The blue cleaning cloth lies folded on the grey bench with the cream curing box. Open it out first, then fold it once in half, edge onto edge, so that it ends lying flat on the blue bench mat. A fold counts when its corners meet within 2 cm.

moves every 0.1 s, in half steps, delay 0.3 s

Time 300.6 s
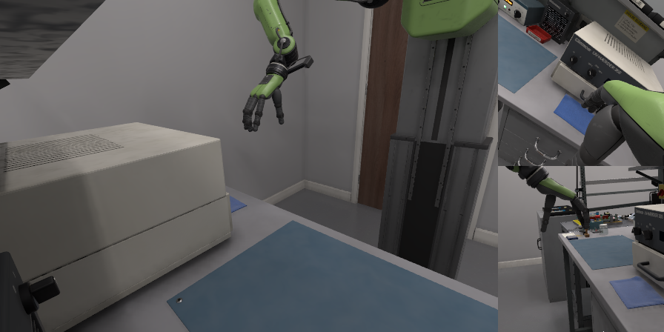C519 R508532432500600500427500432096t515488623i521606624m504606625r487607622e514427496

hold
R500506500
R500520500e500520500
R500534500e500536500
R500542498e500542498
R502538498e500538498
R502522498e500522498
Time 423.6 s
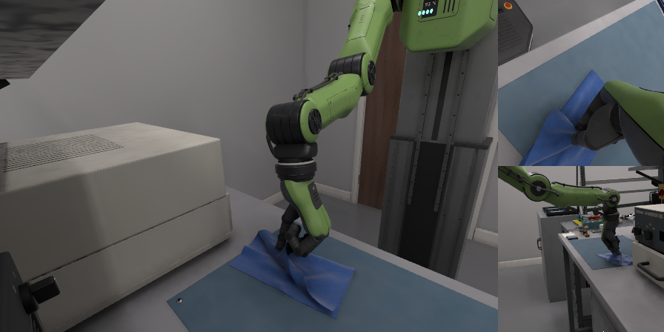C519 R508574346450585514572550452000t515539625i517553626m506544568r490540561e555504404

Rr500501499
hold
R495496497502494502500
R485490495505482503500
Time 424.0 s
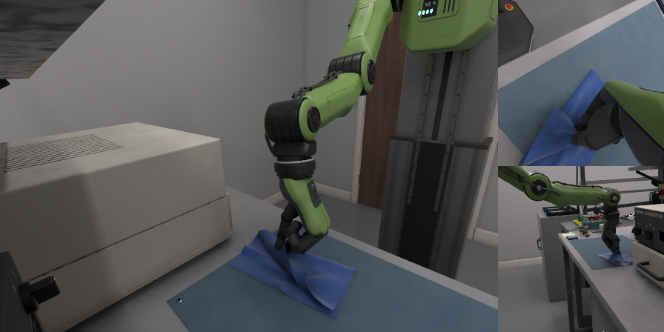C519 R508573346450585514572550452000t515539625i517553626m506545564r490542558e554503404

R476486493505472505500
R474488493505470505500
R475492491503470505500
R477498491502468508500
R482506494500468508500
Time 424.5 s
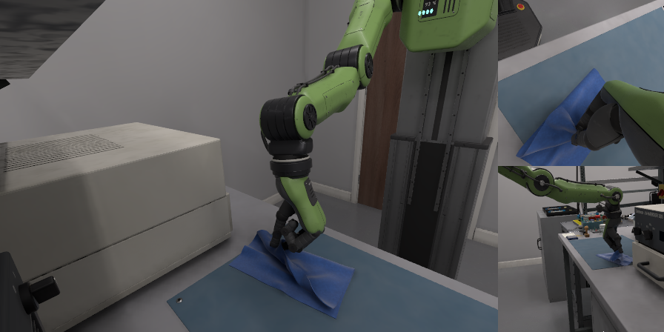C519 R505571345447584510576552461000t515539625i517553626m506545564r490542557e551499402

R485512495496470509500
R485516495494470510500
R487520495494470511500
R489514494494478510500
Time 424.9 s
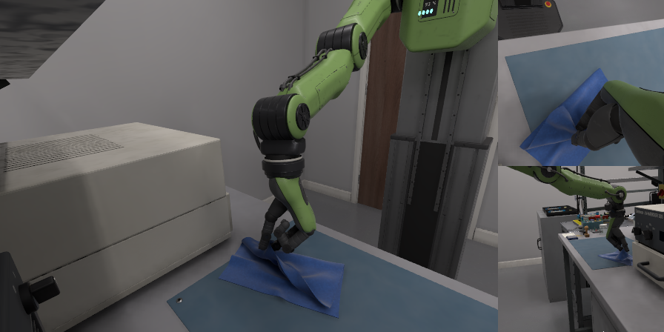C519 R501571343442581499580557479000t515539625i517553626m506545564r490542557e546489399

R495508495497490505500
hold
hold
R500500500500500500500
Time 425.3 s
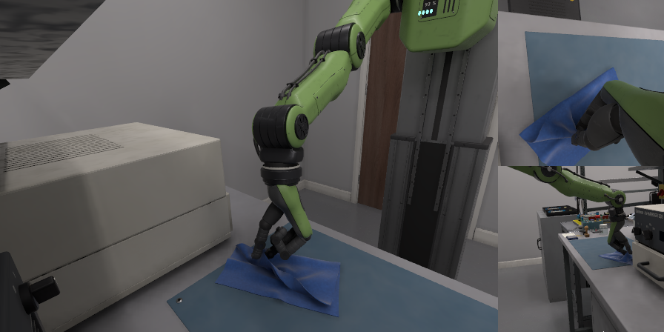C519 R498574342438577485579561492000t515539625i517553626m506545564r490542557e546490400

hold
R500494500502496500500
R503484497505488497500
R505476497507482496500
R505474495507480496500
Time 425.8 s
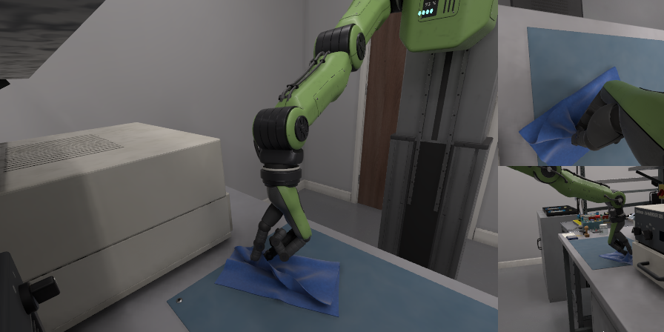C519 R497574341438576483578562493000t515539625i517553626m506545564r490542557e546490399

R501478496506478499500
R499480494504474499500
R499484494502470502500
R496486491502470502500
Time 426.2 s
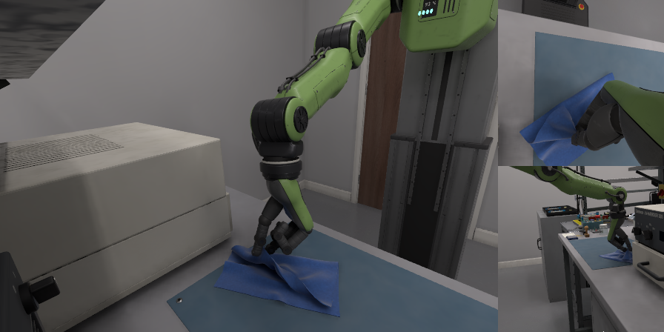C519 R498571341440578481579561502000t515539625i517553626m506545564r490542557e546488399

R497490495500478502500e495492495
Re498492498
R500498500
R500502502500500500500
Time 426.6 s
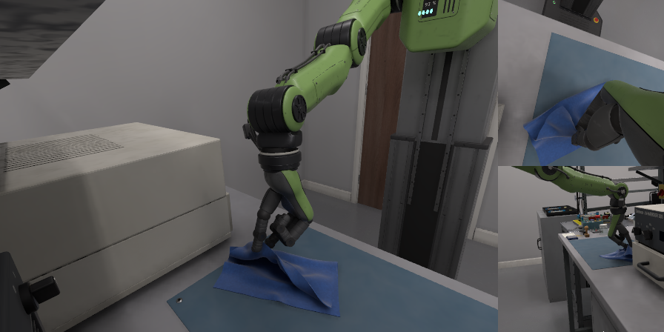C519 R498567339445578471577561519000t515539625i517553626m506545564r490542557e545488398

R500500500
hold
hold
R500506500498500500500
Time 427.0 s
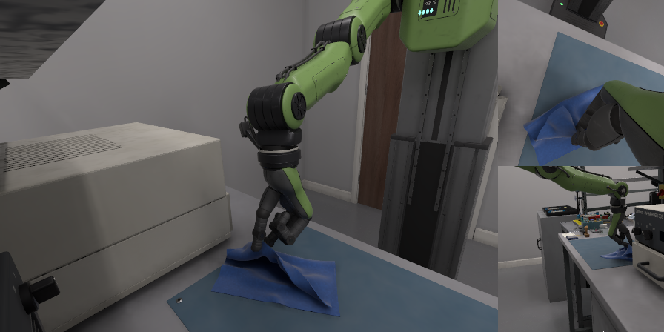C519 R498566338446578468575562524000t515539625i517553626m506545564r490542557e545487398

R500514500497500503500
R498520500497500503500
R498518500497500503500e501510504
R498510500
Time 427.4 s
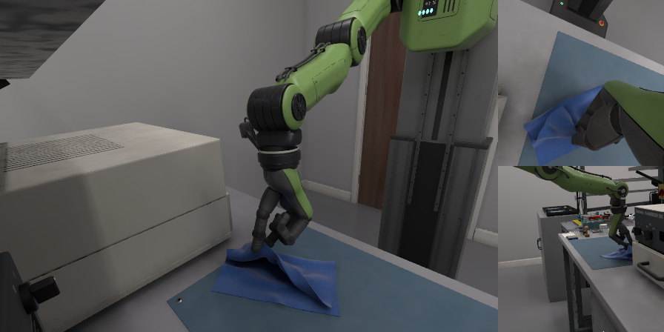C519 R498567338446578467575562524000t515539625i517553626m506545564r490542557e545487398

R500506500498500500500
hold
hold
hold
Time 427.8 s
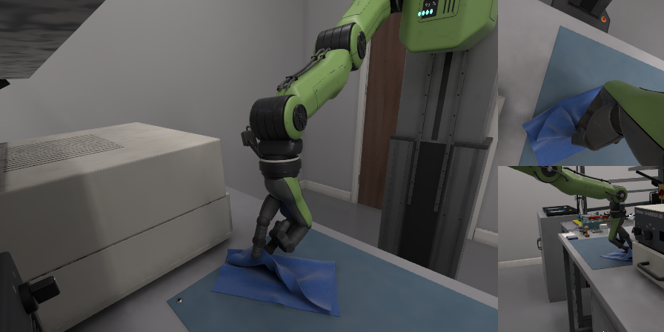C519 R498570338445576466574564522000t515539625i517553626m506545564r490542557e546490399

Rt501507498i501493498m500500501r500500501
R500498500502500500500t500496499i499505500m500499505r500499504
R500496500t500486499i498516500m500498508r500498507
R500494498t500484499i498521500m500499508r500498507
R502496500t500486500i499520499
R500494500502500500500t500493500i500508499
